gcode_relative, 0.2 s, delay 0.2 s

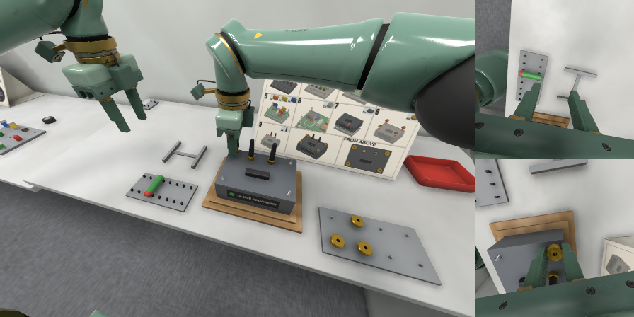R 535 117 913, 0 0 -100, 100 8 0, 23. L 479 342 992, 0 0 -100, 100 0 0, 45. Base. Camera 235 22 1186, 68 19 -70, 27 -96 0

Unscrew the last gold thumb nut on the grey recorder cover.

T1 G91 G1 X0.0 Y0.0 Z0.0 A0.0 B0.0 C17.3 S19.8
